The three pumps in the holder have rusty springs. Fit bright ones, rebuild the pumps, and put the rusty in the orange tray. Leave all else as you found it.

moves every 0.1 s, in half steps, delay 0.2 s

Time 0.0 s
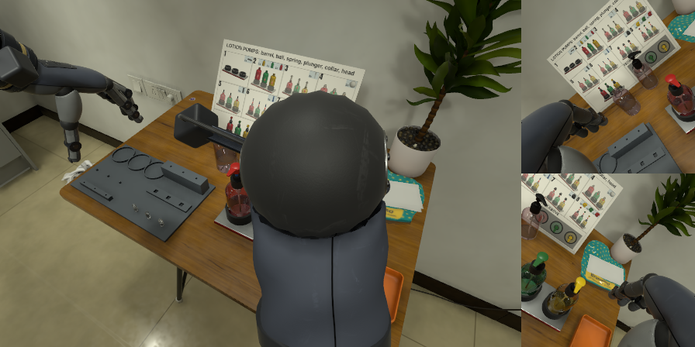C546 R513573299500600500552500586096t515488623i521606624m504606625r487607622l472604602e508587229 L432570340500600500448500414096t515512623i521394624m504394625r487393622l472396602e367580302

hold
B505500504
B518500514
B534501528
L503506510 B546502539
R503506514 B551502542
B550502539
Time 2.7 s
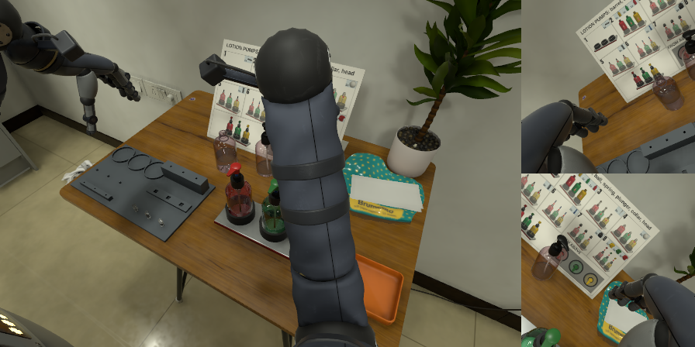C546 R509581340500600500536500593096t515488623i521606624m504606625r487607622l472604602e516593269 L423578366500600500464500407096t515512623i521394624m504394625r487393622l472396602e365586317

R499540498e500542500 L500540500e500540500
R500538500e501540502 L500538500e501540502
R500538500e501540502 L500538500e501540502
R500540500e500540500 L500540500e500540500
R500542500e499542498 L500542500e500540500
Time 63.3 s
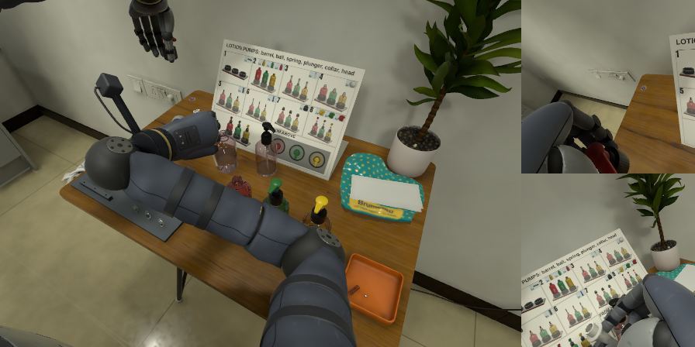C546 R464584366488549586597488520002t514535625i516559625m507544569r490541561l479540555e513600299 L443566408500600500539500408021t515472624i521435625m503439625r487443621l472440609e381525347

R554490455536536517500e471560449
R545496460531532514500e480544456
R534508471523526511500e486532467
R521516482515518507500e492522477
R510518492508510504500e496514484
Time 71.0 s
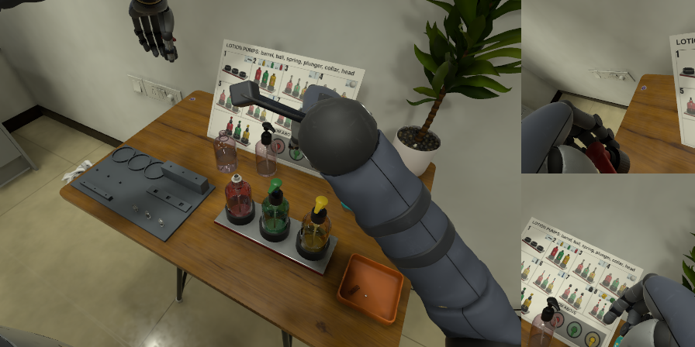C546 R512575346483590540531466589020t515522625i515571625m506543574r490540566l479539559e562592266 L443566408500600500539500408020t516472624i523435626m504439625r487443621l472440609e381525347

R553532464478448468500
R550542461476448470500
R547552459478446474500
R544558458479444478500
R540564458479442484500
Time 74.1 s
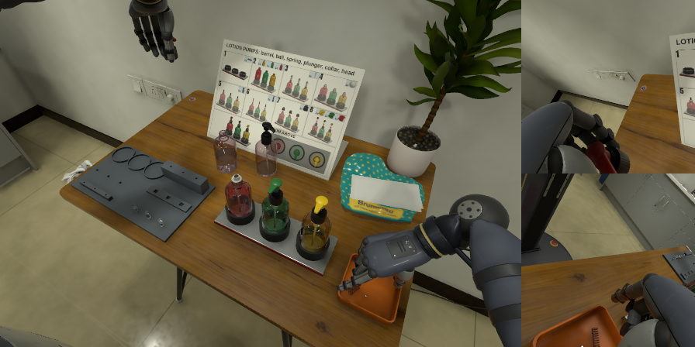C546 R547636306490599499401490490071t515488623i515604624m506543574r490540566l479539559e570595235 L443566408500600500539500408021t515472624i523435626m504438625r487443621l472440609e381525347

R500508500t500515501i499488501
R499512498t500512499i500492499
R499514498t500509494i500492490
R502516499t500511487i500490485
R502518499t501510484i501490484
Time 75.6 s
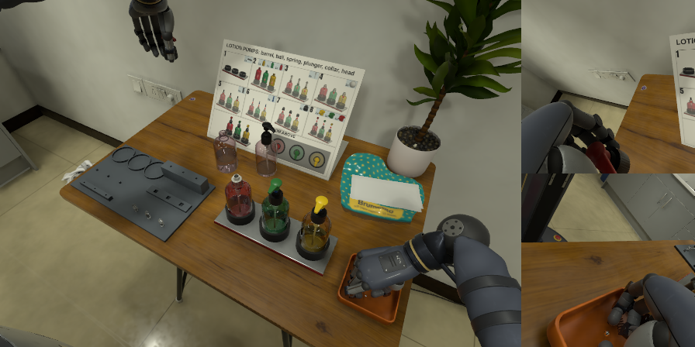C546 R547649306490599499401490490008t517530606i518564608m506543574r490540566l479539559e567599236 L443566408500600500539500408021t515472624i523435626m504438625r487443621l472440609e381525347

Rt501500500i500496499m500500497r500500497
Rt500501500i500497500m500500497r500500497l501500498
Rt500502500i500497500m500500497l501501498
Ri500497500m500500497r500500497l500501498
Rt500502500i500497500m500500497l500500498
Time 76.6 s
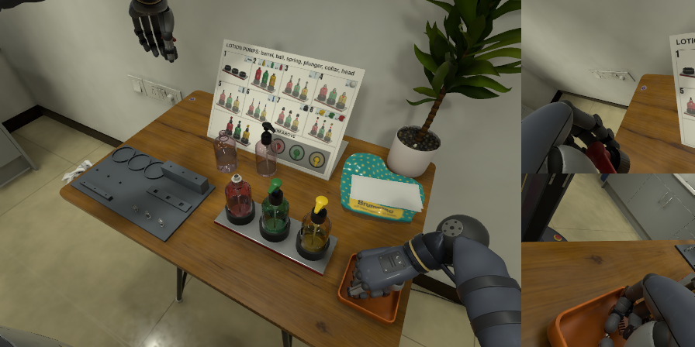C546 R547649306490599499401490490001t518533605i520553606m506544565r490541558l478541552e567599236 L443566408500600500539500408021t515472624i523435626m504438625r487443621l472440609e381525347

Rt500502501i500499501m500499510r500499508l501498507
Rt500504501i500499501m500499510
Rt500500501i500501501 Lt501480494i499517494m500502499
Rt500502499i500498499m500501500r500501500l500500501
Ri500497498m500500497r500500497l500500497 Lt500480494
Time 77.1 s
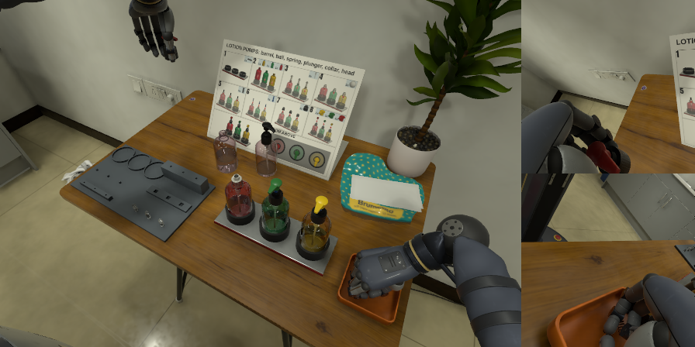C546 R547649306490599499401490490000t518536606i519552607m506543573r490540565l479539558e567599236 L443566408500600500539500408021t518472624i520435626m505439625r487443621l472440609e381525347

Rt500503499i500496498
Ri501496498m500500497r500500497
Rm500500497r500500497l501501498
Rm500500497l501501498
Rm500500497r500500497l500501498
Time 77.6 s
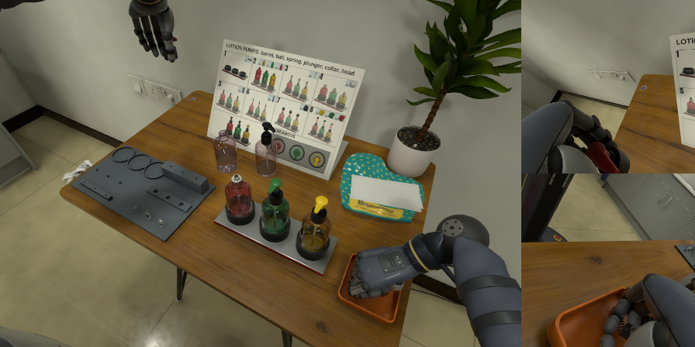C546 R547649306490599499401490490000t518536606i519552607m506543570r490540562l479539556e567599236 L443566408500600500539500408021t516472624i520435626m504438625r487443621l472440609e381525347

hold
Rm500500497r500501498l500501498
hold
Lt500480494
Rm500501499r499501499
R500498500
R500496500
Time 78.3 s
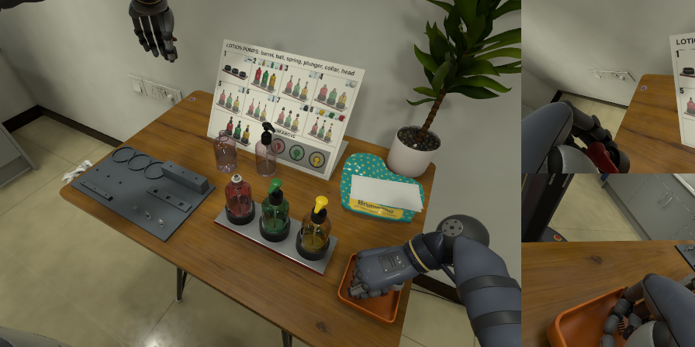C546 R547649306490599499401490490000t517536606i520552607m506543565r490541558l479541552e567599236 L443566408500600500539500408021t516472624i520435626m504438625r487443621l472440609e381525347

R502490499
R502482499
R502472499
R500462500500502500500
R492446501500506500500
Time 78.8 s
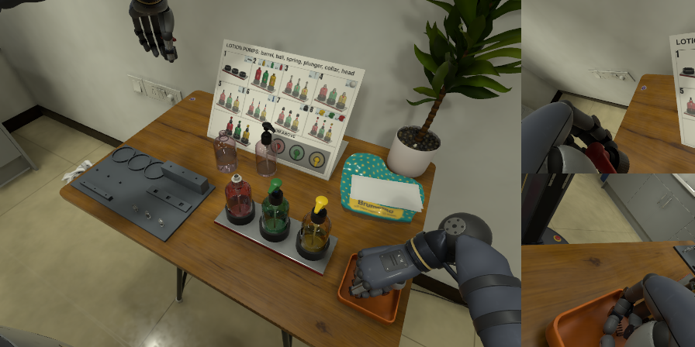C546 R547647306490599499401490490000t517536606i520552607m506544564r490542558l479541552e568598235 L443566408500600500539500408021t515472624i520435626m504438625r487443621l472440609e381525347

R478434499500510500500
R459426498499518498500
R442422498497524499500
R431420498497526499500e513474484
R427418499499528498500
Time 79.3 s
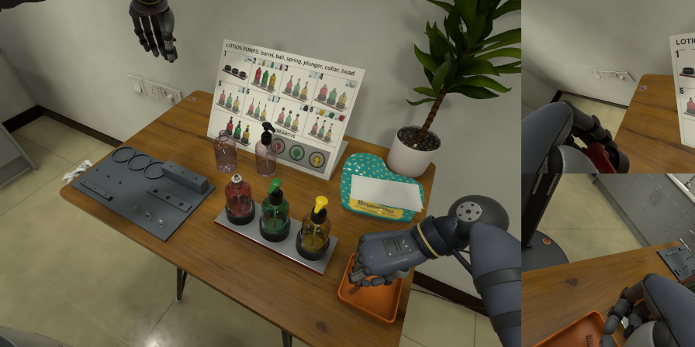C546 R543632306491600500400491498000t517536606i520552607m506544564r490542557l479541552e570594233 L443566408500600500539500408021t515472624i520435626m504438625r487443621l472440609e381525347

R427422505499530498500
R424430515497530499500
R422442533497532499500
R420454548499532498500
R419458557500532500500
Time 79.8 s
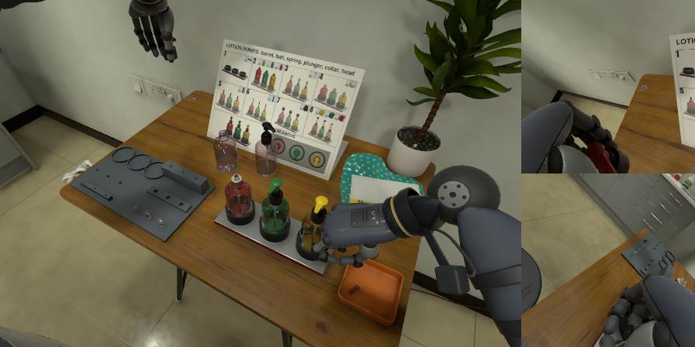C546 R524612307493600500403493524000t517536606i520552607m506544564r490542557l479541552e573589233 L443566407500600500539500408021t515472624i520435626m504438625r487443621l472440609e381525347

R417460558499532498500
R418462560499532498500
R420466561499532498500
R426478565499534498500
R435494573499534498500
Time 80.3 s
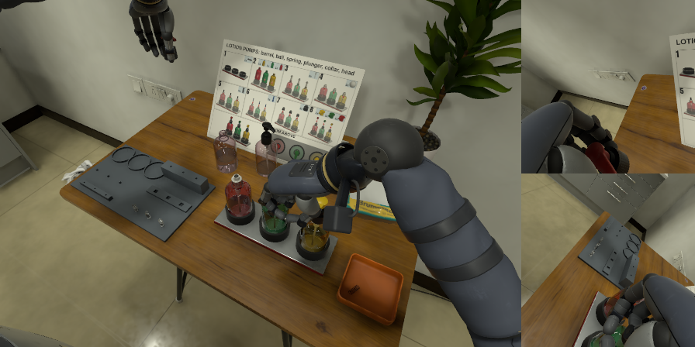C546 R502600322496600501414496551000t517536606i520552607m506544564r490542557l479541552e567591256 L443566408500600500539500408021t515472624i520435626m504438625r487443621l472440609e381525347

R448514581499534498500
R459532587499536496500
R466540587499534496500
R469540579501532497500
R480532561501524497500
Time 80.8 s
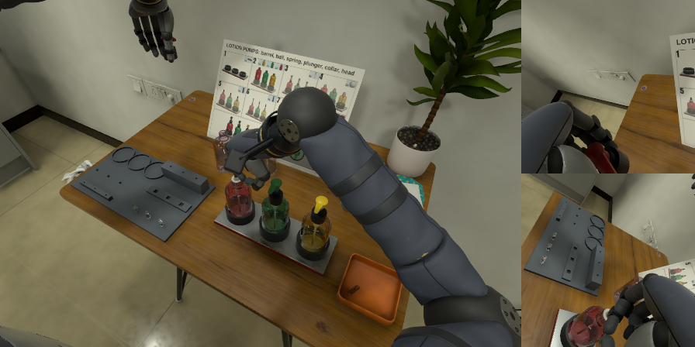C546 R486600342498600500434499575000t517536606i520552607m506544564r490542557l479541552e555591278 L443566408500600500539500408021t515472624i520435626m504438625r487443621l472440609e381525347

R488520538501516497500
R497510516
hold
R502502499 Lt500480494i501517495
hold
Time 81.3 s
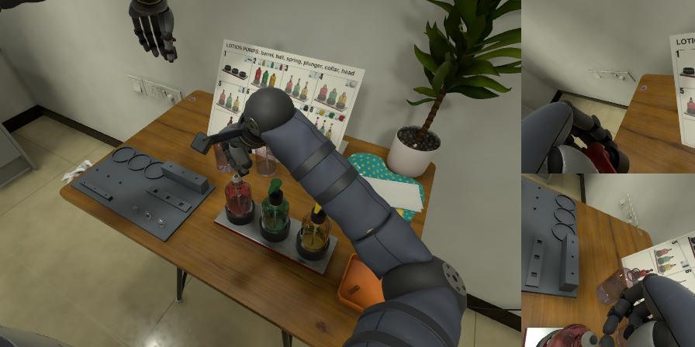C546 R481607356500600500449500586000t517536606i520552607m506544564r490542557l479541552e547592286 L443566408500600500539500408021t515472624i520435626m504438625r487443621l472440609e381525347

hold
Lt504481494m500505498
hold
hold
R500504500 Lt506480495
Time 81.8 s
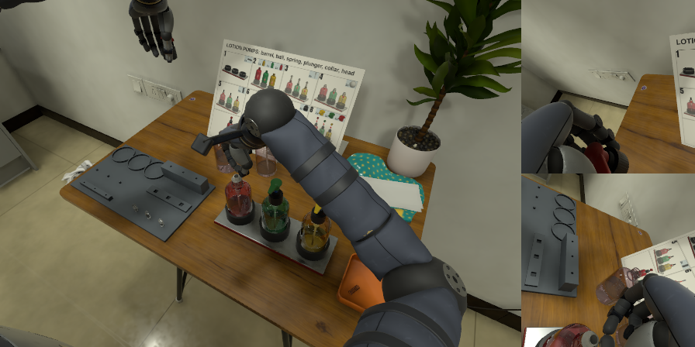C546 R481607356500600500449500586000t517536606i520552607m506544564r490542557l479541552e547592285 L443566408500600500539500408021t511472624i523436626m505437625r487443621l472440609e381525347

R498506501
R498512501
R498518501
R498520501
R498518501
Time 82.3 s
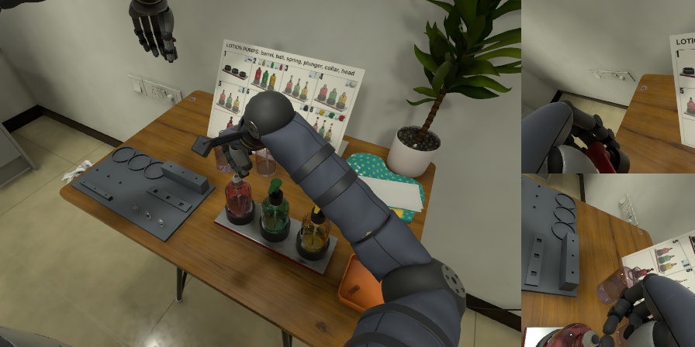C546 R481608356500600500449500586000t517536606i520552607m506544564r490542557l479541552e547593285 L443566408500600500539500408021t514472625i523435626m504438625r487443621l472440609e381525347

R500512500
R500508500t501503499
Rt500501499i500499499
Rt500499500i500501500 Lt505479493i497516494m500503499
Rt500498500i500502500
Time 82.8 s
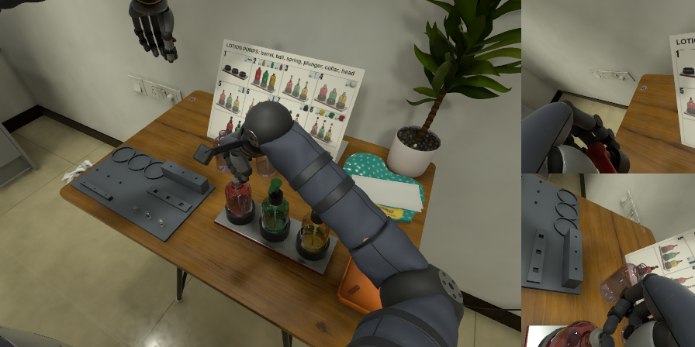C546 R481612356500600500449500586000t518536606i520552607m506544564r490542557l479541552e546595284 L443566408500600500539500408021t514472625i523435626m504438625r487443621l472440609e381525347

Rt500496500i500504500
Rt500495500i499509500m500499504r500499502l500499502
Rt500498500m500500506r500499504l500499504 Lt502481494i500518494
Rm500500506l500499503
Rm500500505
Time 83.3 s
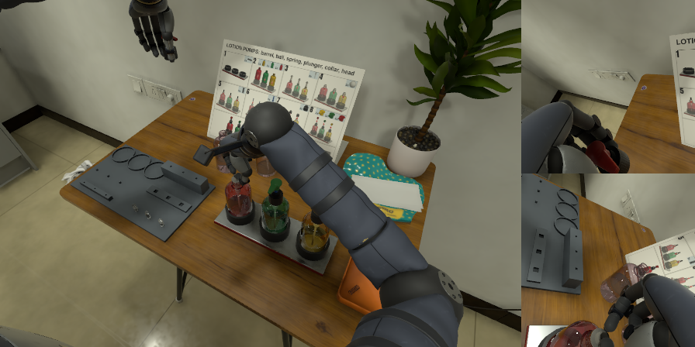C546 R481613356500600500449500586003t518532606i519557607m506544565r490542558l479541553e546595284 L443566408500600500539500408021t516472624i521434626m504438625r487443621l472440609e381525347

Rm500500504r500500502l500500502
Ri499500500
Rr500500502
Rm500500501r500500502l500500502
Rr500500502
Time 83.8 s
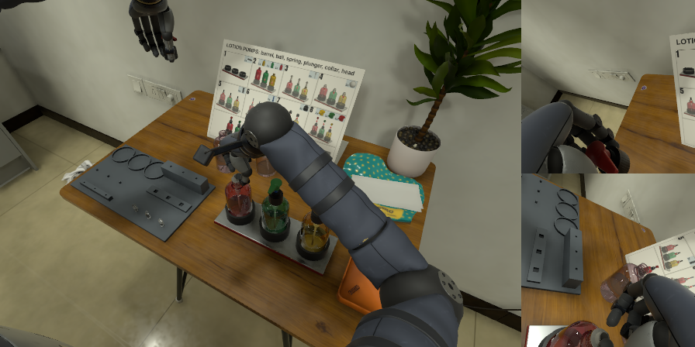C546 R481613356500600500449500586006t518532606i518562607m506544573r490541563l478540557e546595284 L443566408500600500539500408021t516472624i522434626m504438625r487443621l472440609e381525347

R500496500r500500502
R497490499l501499501
R484486497r500499501
R466488495501502502500
R440494492501504502500
R417502488501504502500
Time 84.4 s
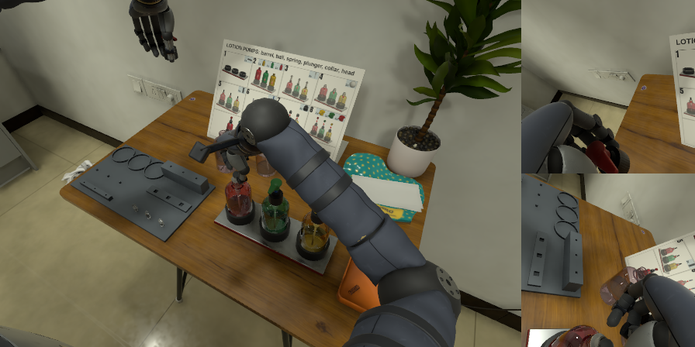C546 R479611356500600500449500586006t518532606i518562607m507544574r490540566l479539559e546595285 L443566408500600500539500408021t516472624i522434626m504438625r487443621l472440609e381525347

R403506486501504502500
R399510486501504502500
R400516490501506504500
R402524495501508504500
R405532503502508506500
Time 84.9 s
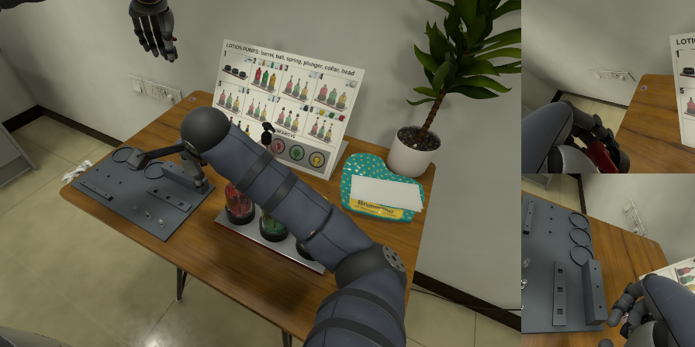C546 R455612353498600501452498588006t518532606i518562607m507544574r490540566l479539560e533597293 L443566408500600500539500408021t516472624i522434626m504438625r487443621l472440609e381525347

R408540510504508505500
R409546514504508505500e442500517
R409546514504508505500e453472528
R416544516504510505500e459456534
R422542514503508508500e459454532
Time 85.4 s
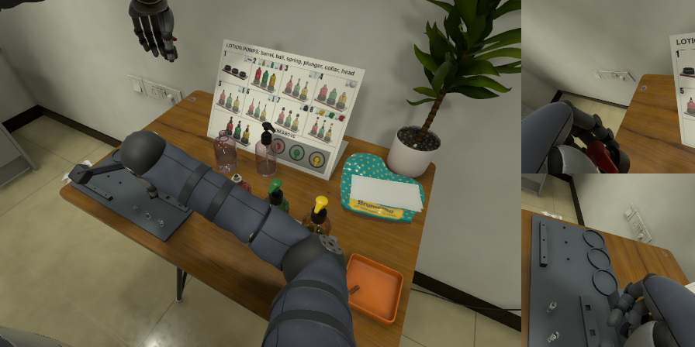C546 R430622355494600503459495591006t518532606i518562607m507544574r490540566l479539560e514600298 L443566408500600500539500408021t516472624i522434626m504438625r487443621l472440609e381525347

R442532510502506506500e465460526
R462520507501504504500e476468517
R482508504e488484509
Re497492503
hold
